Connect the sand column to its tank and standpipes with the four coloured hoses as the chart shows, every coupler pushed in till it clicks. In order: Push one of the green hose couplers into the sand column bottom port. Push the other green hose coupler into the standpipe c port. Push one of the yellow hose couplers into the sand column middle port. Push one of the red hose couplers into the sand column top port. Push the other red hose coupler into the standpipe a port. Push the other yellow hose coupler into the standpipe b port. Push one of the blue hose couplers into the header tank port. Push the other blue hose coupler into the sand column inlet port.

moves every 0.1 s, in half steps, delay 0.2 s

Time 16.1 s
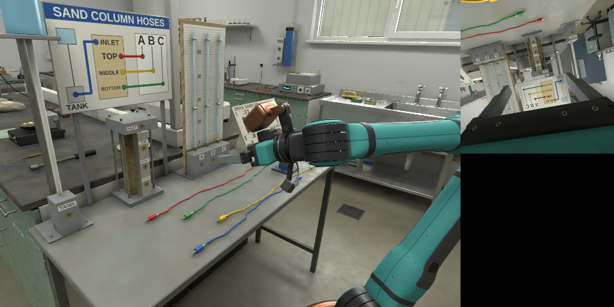C520 R506561414427534558438500422110

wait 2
R494508502500494497460
R487518510500486497460
R476534519501476494460
R468544527501466492468
R463554531500460490500
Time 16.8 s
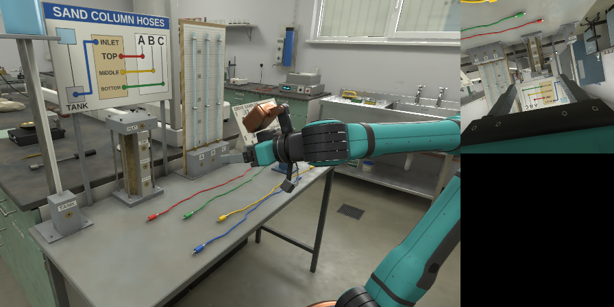C520 R506562415426535557439500420076

R463556531501458490500
R465552532502460492500
R468546530501462493500
R471542528502466495500
R474536527500470496500
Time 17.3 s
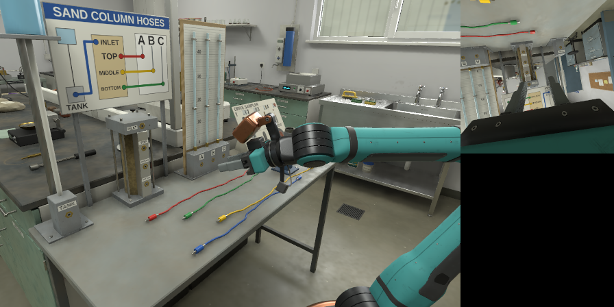C520 R499573421416541536462504408044

R475534525503474495500
R476532526501474496500
R475536525503474495500
R476536523501472496500
R474538525501470494500
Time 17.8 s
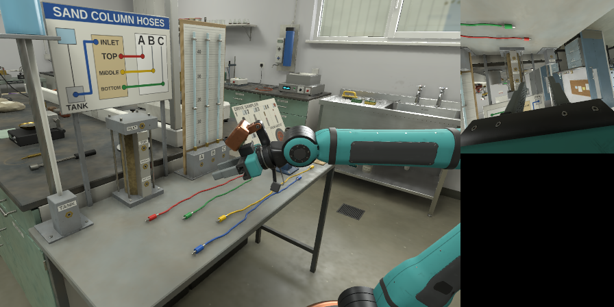C520 R494580425413544521479506402044

R469544527501466492500
R467548530501462492500
R464552530502458492500
R464554532502456492500
R464556534502456492500
